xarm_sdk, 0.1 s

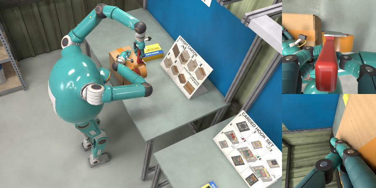R 424 170 217, 70 69 -18, -13 -13 -98, 0, tips 0 21 144, 12 11 156, -12 17 157. L 394 -66 379, 5 4 -100, 4 -100 -3, 15, tips 0 16 144, 12 -17 146, -12 -16 147. Base. Camera -226 -1187 1571, 32 54 -78, 89 -44 6
right.set_servo_cartesian([424.2, 169.8, 216.7, -100.6, 0.0, -45.1])
right.set_gripper_position(0)
right.move_thumb(0.0, 21.1, 143.5)
right.move_index(11.5, 11.3, 155.7)
right.move_middle(-11.5, 16.8, 157.1)
left.set_servo_cartesian([394.2, -65.9, 378.7, -178.0, -3.2, 2.4])
left.set_gripper_position(103)
left.move_thumb(0.0, 15.8, 144.4)
left.move_index(11.5, -16.8, 146.2)
left.move_middle(-11.5, -16.2, 147.0)
base.move(0.0, 0.0, 0.0)

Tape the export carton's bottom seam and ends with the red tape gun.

right.set_servo_cartesian([424.5, 170.8, 208.7, -101.0, 0.3, -45.0])
right.move_thumb(0.0, 38.1, 131.5)
right.move_index(11.5, -2.7, 151.7)
right.move_middle(-11.5, 12.5, 156.2)
left.set_servo_cartesian([394.5, -63.1, 360.8, -173.9, -3.2, 2.1])
left.set_gripper_position(4)
left.move_thumb(0.0, -17.0, 124.5)
left.move_index(11.5, 6.7, 135.8)
left.move_middle(-11.5, 8.5, 135.9)
base.move(-0.1, 0.0, 0.0)
